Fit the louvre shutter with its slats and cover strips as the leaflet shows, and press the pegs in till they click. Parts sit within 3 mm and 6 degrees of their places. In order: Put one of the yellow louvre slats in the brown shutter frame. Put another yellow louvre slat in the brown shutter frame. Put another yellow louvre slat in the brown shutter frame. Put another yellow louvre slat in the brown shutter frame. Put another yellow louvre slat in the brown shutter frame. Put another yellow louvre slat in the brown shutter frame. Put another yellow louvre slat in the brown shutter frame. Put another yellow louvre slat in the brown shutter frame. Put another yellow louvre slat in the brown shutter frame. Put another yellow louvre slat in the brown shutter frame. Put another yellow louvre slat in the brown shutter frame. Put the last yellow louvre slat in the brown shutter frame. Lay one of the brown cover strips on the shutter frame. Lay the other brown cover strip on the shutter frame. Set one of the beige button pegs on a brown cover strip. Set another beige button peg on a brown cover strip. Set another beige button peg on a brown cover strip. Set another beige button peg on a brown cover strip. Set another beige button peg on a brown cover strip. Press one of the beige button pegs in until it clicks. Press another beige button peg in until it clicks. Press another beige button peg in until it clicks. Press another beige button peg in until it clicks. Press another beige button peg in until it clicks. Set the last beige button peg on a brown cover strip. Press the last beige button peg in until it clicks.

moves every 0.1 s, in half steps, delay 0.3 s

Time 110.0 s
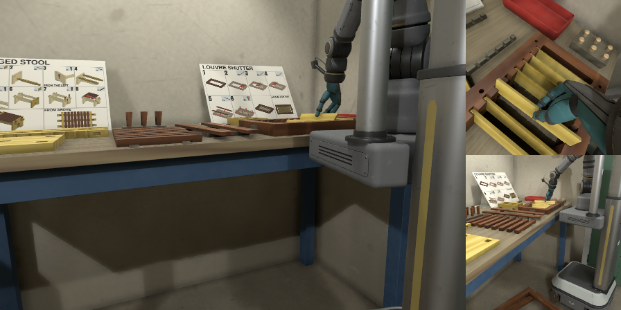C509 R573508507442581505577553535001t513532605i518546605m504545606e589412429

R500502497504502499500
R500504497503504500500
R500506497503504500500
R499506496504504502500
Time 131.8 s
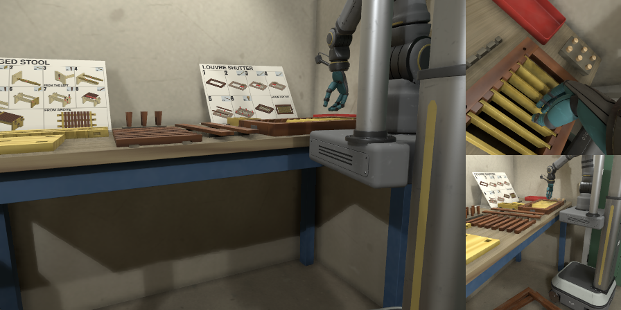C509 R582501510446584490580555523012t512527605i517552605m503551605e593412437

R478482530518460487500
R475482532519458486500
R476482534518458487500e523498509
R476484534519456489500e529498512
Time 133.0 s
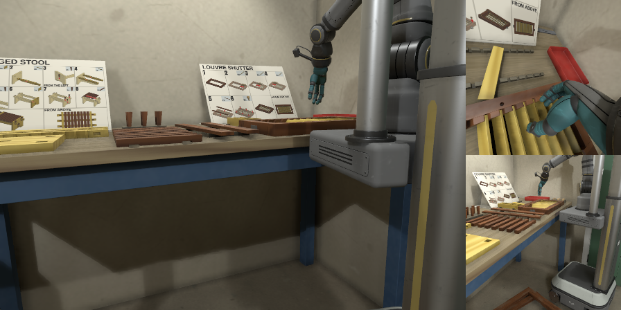C509 R570494525473596488549525583045t512511605i517569605m503568605e602412442

R477496528513454491500
R477496528512454492500
R477498525510454494500
R475500527510452494500
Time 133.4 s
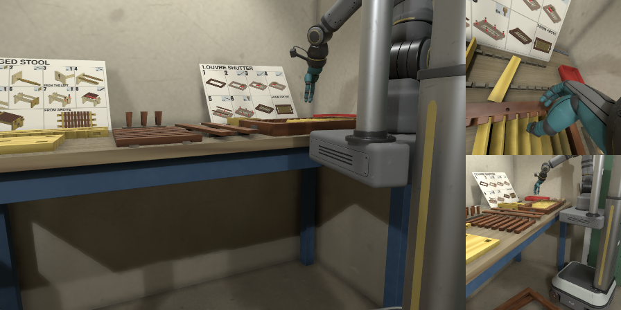C509 R567493529480597489529516594045t512511605i517569605m503568605e605413445

R475500527510452494500
R475500527510452494500
R477500525509454495500
R478502524509454495500e540528543
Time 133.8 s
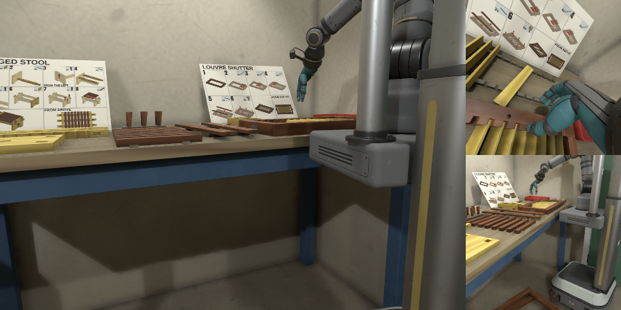C509 R562493534488599491499509600045t512511605i517569605m503568605e611415452

R478502524509454495500e542534546
R478504524509452495500e541538547
R478504524507452496500
R479506521506452498500
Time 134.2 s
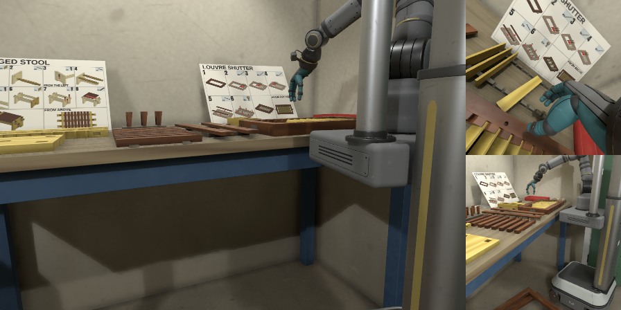C509 R558493538494600494471504596045t512511605i517569605m503568605e617420459

R479506521506452498500
R479506521507452499500
R481508521504452499500
R483508520504452499500
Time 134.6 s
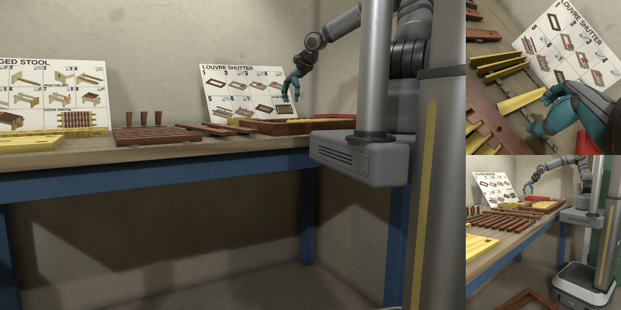C509 R555494542497600496448502586045t512511605i517569605m503568605e622426465

R484510519503452500500
R484510519503452500500
R484512519501452502500
R484512519500452500500
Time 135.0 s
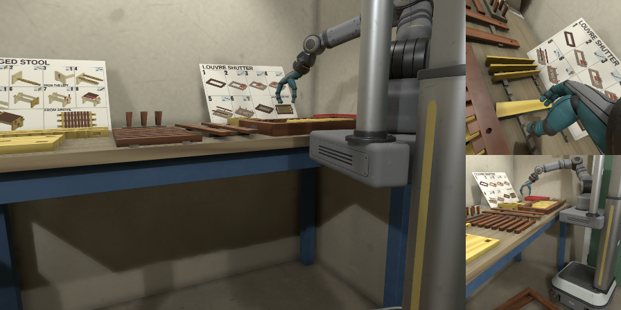C509 R552496545499600499426500567045t512511605i517569605m503568605e627435474

R485514516500452500500
R488514516500452500500
R488514516500452500500e470562539
R489514518500450500500e462558538
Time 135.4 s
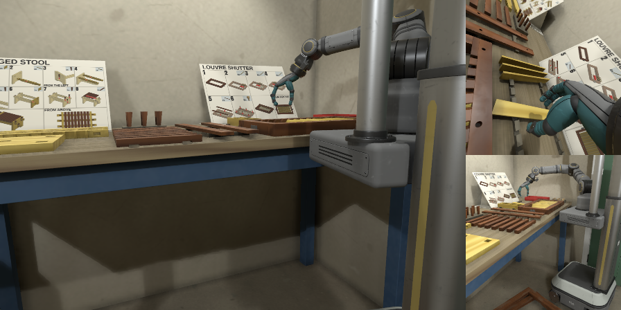C509 R548498549499600499408500540045t512511605i517569605m503568605e627449484

R486518517500450500500e451554535
R486524517498454501500
R488536516498462501500
R492542515500474500500
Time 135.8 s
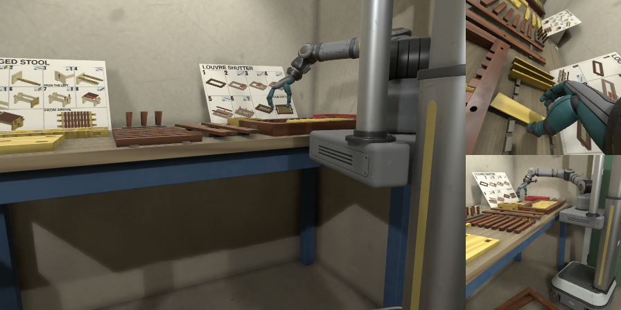C509 R546500552499600499401499512045t512511605i517569605m503568605e620459490

R495540510
R498532507
R500518503
R500508503501500502500
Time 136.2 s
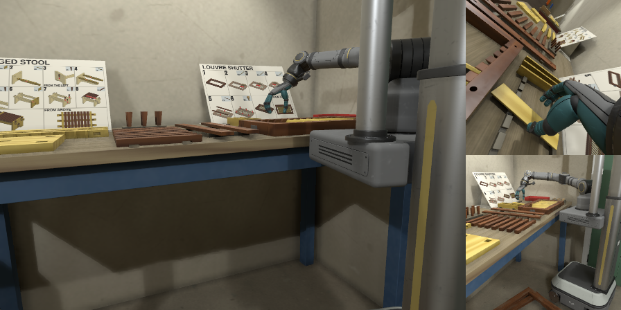C509 R544507554499600498400499493045t512511605i517569605m503568605e612465494

R500502500
hold
hold
hold
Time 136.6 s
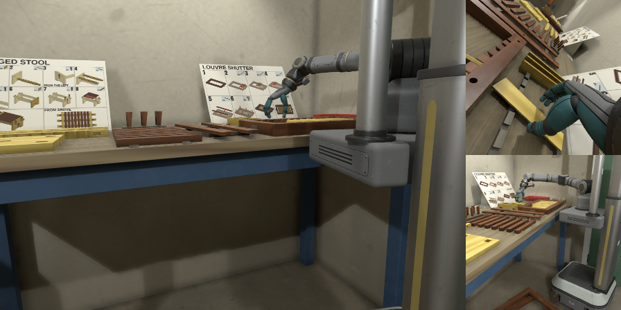C509 R544510555499600498400499493045t512511605i517569605m503568605e612466494

hold
R500502500
R499506498
R497514500
R498518501502500499500
R498522501
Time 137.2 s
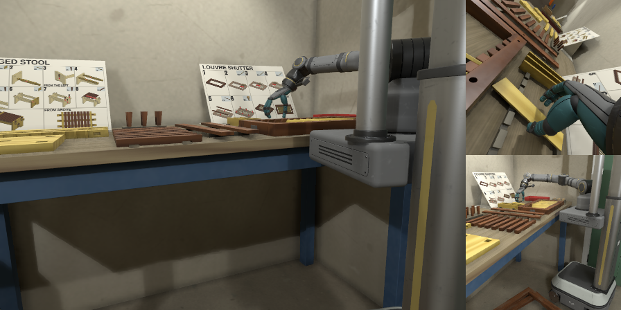C509 R544510554499600499400499493045t512511605i517569605m503568605e612466494

R498522501
R498518501
R500514500501500502500
hold
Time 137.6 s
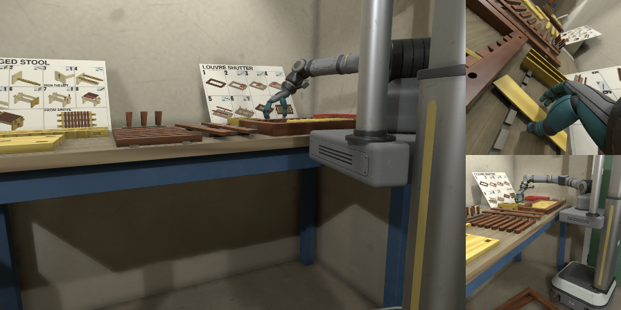C509 R544513555499600499400499493045t512511605i517569605m503568605e612467494

hold
hold
Rt500504500i500497500m500497500
Rt500506500i500495500m500495500
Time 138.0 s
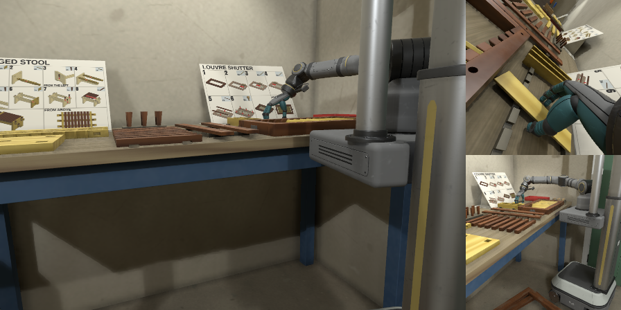C509 R543516555499600500400499493045t512511605i517569605m503568605e612468494

hold
Rt500505500i500495500m500495500
Rt500505500i500495500m500495500
Rt500505500i500495500m500495500
Rt500505500i500495500m500495500
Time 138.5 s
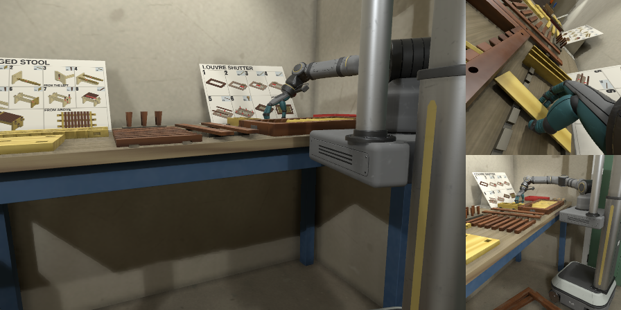C509 R543516555499600500400499493036t512516605i517564605m503564605e613469494

Rt500502499i500499500m500499500
Rt501506498i500497499m500499499
Rt501511498i500494499m500498499
Rt501511498m500497499
Ri500494499
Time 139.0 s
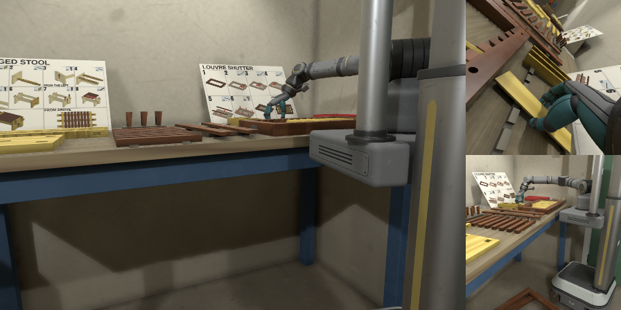C509 R543516555499600500400499493029t512518605i517560606m503560606e613469494

Ri500493498m500496499
hold
hold
R500498500
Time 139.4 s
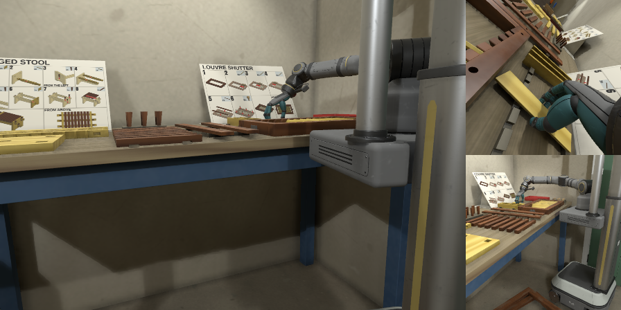C509 R543516555499600500400499493028t513520605i518560606m503560605e613469494

R498496501
R498492501
R498486501
R498480501
R501476502
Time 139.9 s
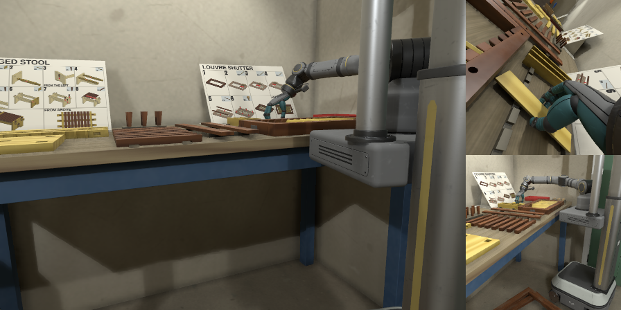C509 R543515555499600500400499493027t513520605i518560605m503560605e612468494

R501468502
R501462502
R500458500
R500460500
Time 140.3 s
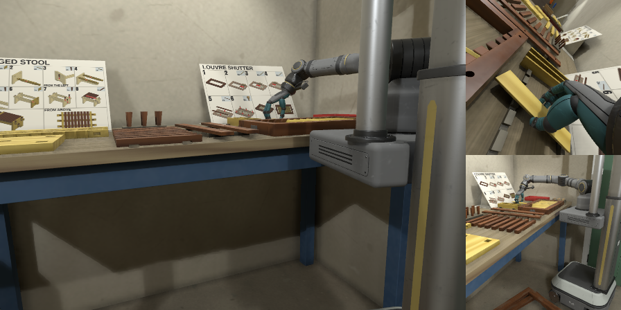C509 R543513555499600500400499493027t513520605i518560605m503560605e612467494

R500468500
R500478500
R500488500
hold
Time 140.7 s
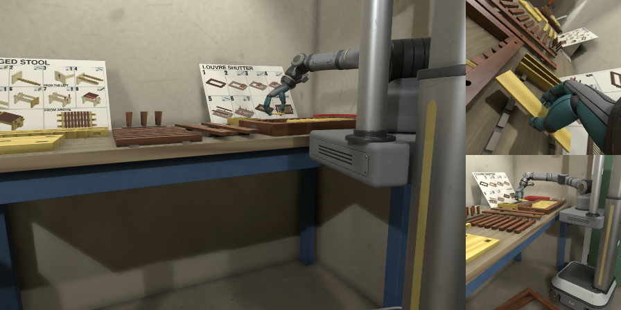C509 R543506555499600500400499493027t513520605i518560605m503560605e611464494

hold
hold
R502496493500498497500
R504494486502498493500
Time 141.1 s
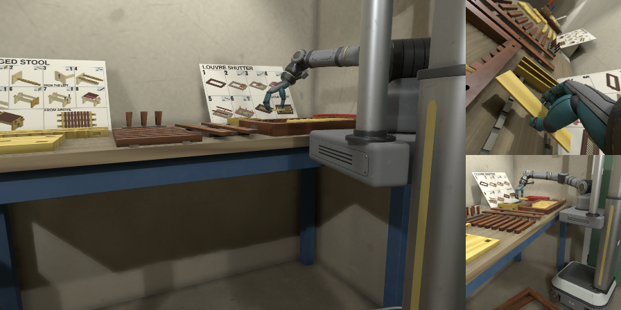C509 R543504555499600500400499493027t513520605i518560605m503560605e610463494

R506486473502494487500
R508480461504492483500e519476489
R512474450504490478500e522466486
R513470441505490475500e522460483
R514470437505488472500
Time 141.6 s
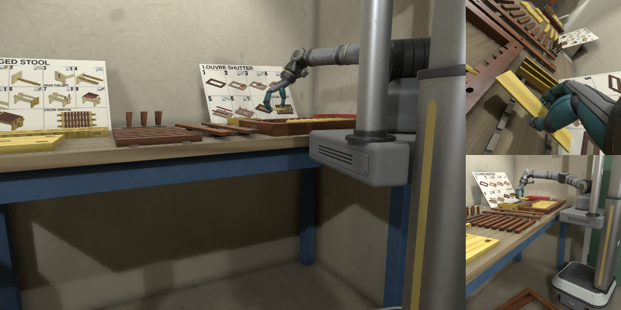C509 R544502553503600501400503491027t513520605i518560605m503560605e612460493

R514478437505488472500
R516486439506488471500
R516492442506490471500t499510498m501496499
R513496441506490471500
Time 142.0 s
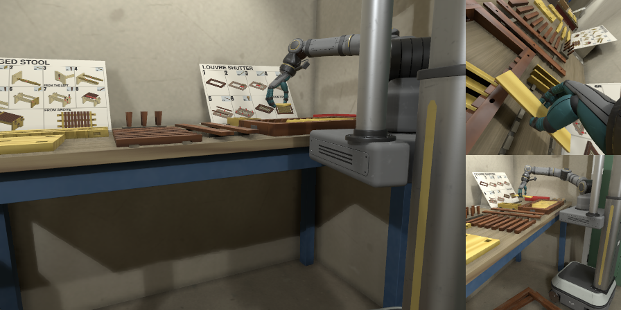C509 R546498543518598505403518485027t513520605i518560605m503560605e616453490

R513500441506490471500
R513502441506492471500
R514504443506492471500
R514506443506492471500e493472482
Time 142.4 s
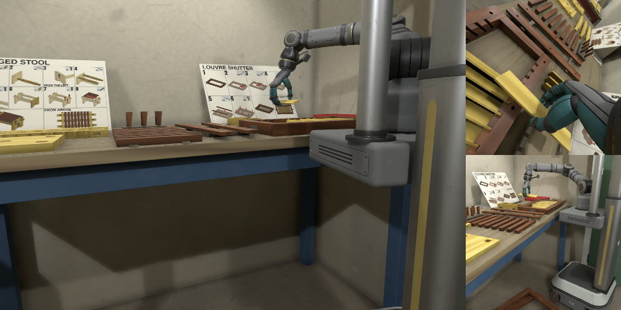C509 R549496534532594510408534481027t512520605i518559605m504560605e616447487

R514506446506490471500t502510498
R514506446509490471500
R515506447509490471500
R515506444509492471500
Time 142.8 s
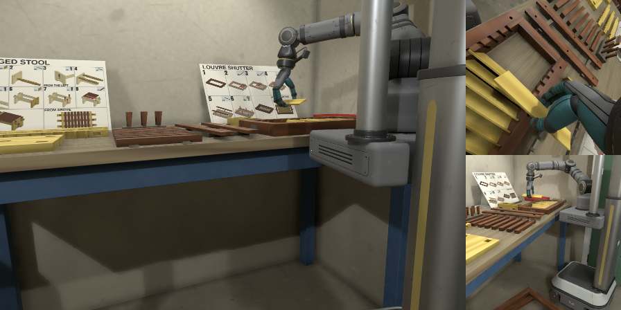C509 R551497524547587516416550478027t511520605i518559605m504560605e616440483

R515506444506492471500
R515506444506492471500
R515508447506492471500e480482489
R511512451507494475500
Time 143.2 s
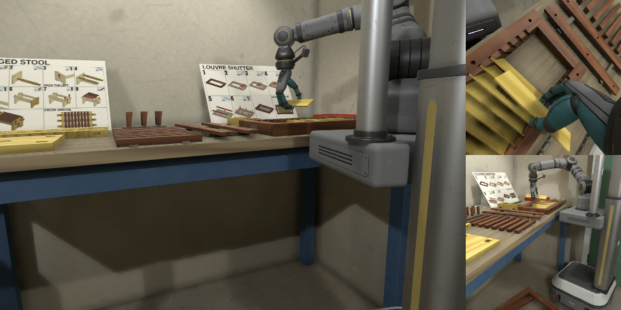C509 R554498515561576524428565477027t512519605i518559605m504560605e614435480

R503518458506494479500
R496522471
R490522482
R489520491499500498500
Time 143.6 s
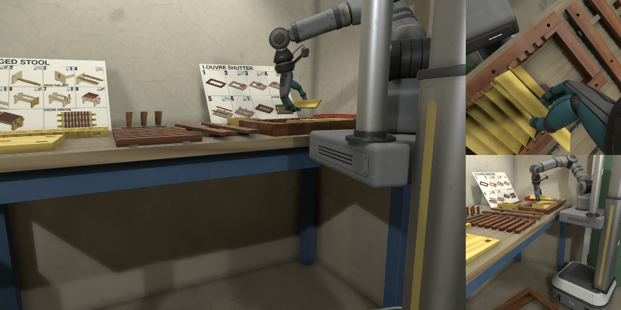C509 R557499505572562531442578477027t513519605i518559605m504560605e609431477

R489516494
R492512497
hold
hold
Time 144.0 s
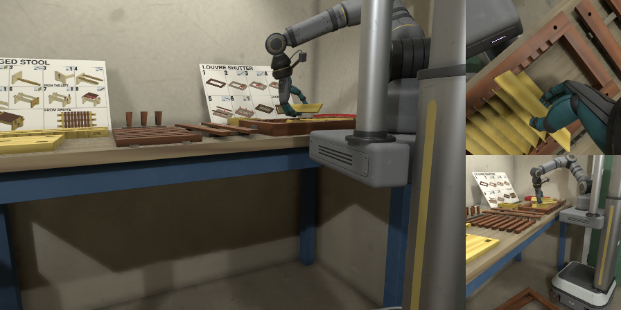C509 R556503502574559532446581477027t513519605i518559605m504560605e607432478

R500500500
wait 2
R500500500501500502500
R498502501
R498506501504502502500
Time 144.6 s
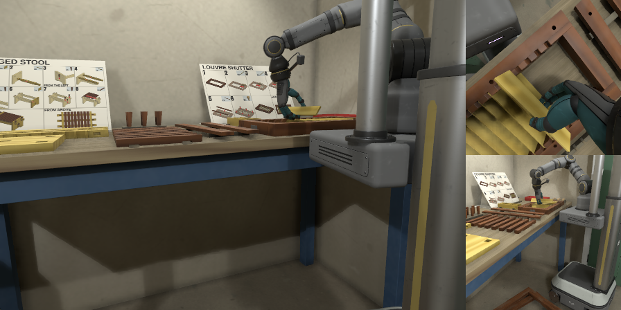C509 R554504501574559532446581477027t513519605i518559605m504560605e605432479

R497508500505502503500
R497510500507504505500
R496508498
R497508500504502505500
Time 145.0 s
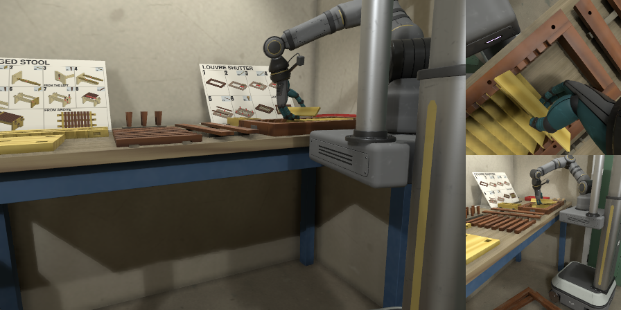C509 R554505501574559532445581479027t513519605i518559605m504560605e605432479

R497506500503502503500
Rt502510498i500494499
hold
hold
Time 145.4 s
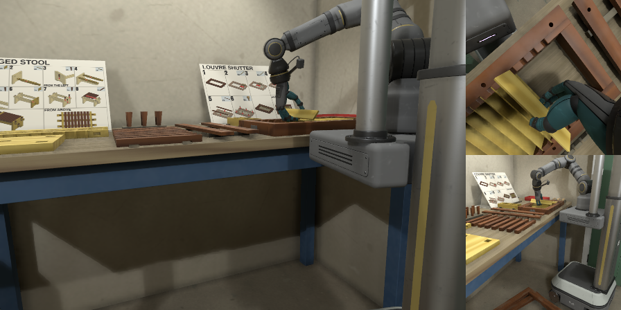C509 R553507501573560533443580482027t513519605i518559605m504560605e605432478

R500502500501500502500
R500504500503502500500
R500506500504502502500
R499506498
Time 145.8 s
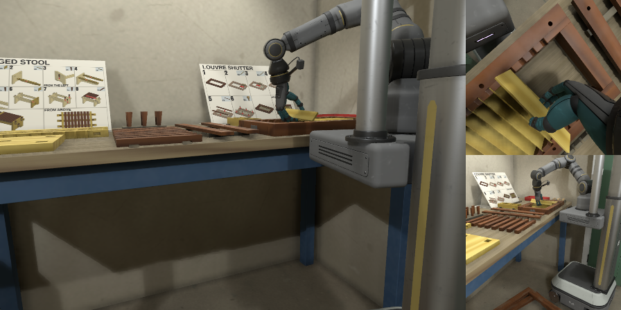C509 R553507501573560533442580483028t514519605i518560605m504560605e605432478

R497506497503502503500
R497506497
R499504496503502500500
hold
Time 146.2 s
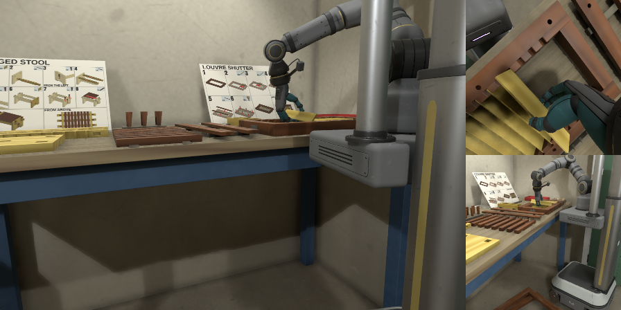C509 R552508501573560533442580485028t514519605i518559605m504560605e605432478

hold
hold
R502498499
hold
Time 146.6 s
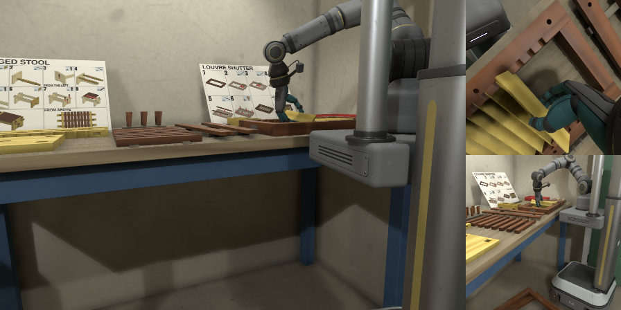C509 R552509500573559533441580486028t514519605i518559605m504560605e604432478

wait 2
R500500500
R499500498497498500500
R497500500497496500500
R497500500496494498500
R499502498496494498500
R499504498495496497500
R499506498495496497500
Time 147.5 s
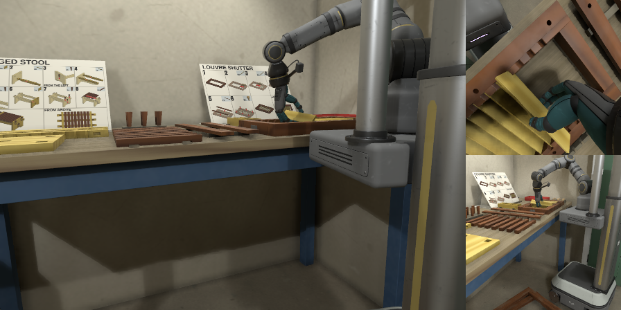C509 R552509500573560533442580485027t513519605i518560605m504560605e604432478

R497506500493496498500
R497504500494496500500
R499502498496496498500
hold
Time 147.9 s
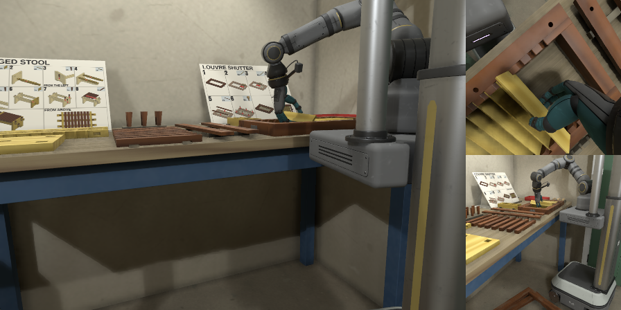C509 R551510500573559534444580481027t513519605i518560605m504560605e603433480

R500500500
hold
hold
Rt500508498i500496499m500497499
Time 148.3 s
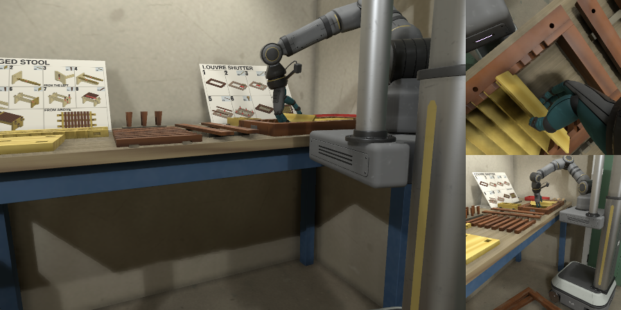C509 R551510500573560534445580478027t513519605i518559605m504560605e602434480

Rt500503500i500499500m500499500
Rt500499500i500501500m500501500
Rt500499500i500501500m500501500
Rt500498500i500502500m500502500
Rt500498500i500502500m500503500
Rt500494500i500506500m500506500
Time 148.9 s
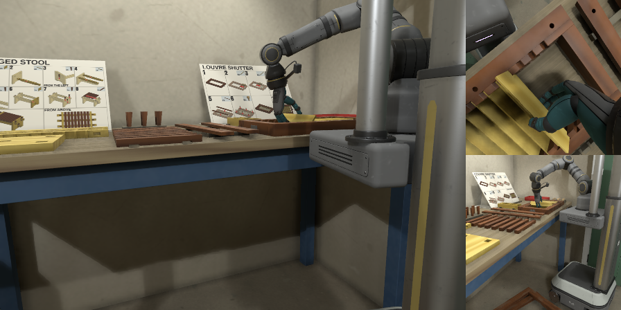C509 R551510500573559534445580478030t513518605i518561605m504561605e602434480

Rt500494500
hold
hold
hold
